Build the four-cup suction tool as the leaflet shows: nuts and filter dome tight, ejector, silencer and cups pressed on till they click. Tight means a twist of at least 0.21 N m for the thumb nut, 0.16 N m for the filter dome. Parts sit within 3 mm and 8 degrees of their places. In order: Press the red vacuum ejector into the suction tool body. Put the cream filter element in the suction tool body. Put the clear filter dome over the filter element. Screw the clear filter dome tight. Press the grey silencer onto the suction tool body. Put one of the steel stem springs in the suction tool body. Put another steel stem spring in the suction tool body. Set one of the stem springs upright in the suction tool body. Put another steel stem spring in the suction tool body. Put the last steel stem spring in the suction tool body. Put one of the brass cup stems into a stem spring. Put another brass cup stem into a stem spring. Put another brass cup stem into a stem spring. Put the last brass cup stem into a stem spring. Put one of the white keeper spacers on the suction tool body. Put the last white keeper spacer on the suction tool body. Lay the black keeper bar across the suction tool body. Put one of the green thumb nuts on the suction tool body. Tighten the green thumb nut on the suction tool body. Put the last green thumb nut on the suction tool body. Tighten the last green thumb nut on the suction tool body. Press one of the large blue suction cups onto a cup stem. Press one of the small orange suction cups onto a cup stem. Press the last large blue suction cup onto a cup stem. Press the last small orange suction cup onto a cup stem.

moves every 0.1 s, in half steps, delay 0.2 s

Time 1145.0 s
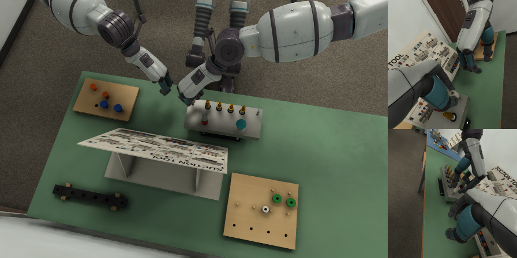C569 R459719384500600500574500432032t521532653i534584655m509585654e350675471 L490714365499600500582501557004t521460653i524425655m509445579e624629387

L498516500
L500514500
L500514502e501514496
L500514500e501514494
L500514500
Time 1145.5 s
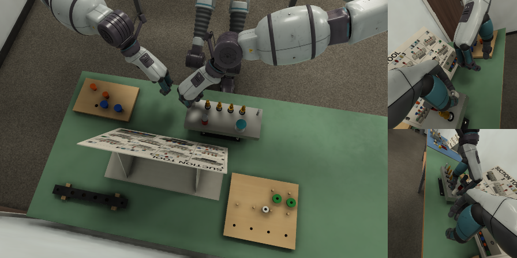C569 R459719384500600500574500432032t521532653i534584655m509585654e350675471 L490718365499600500582501557004t521460653i524425655m509445579e624631386

hold
hold
L500500500
hold
hold
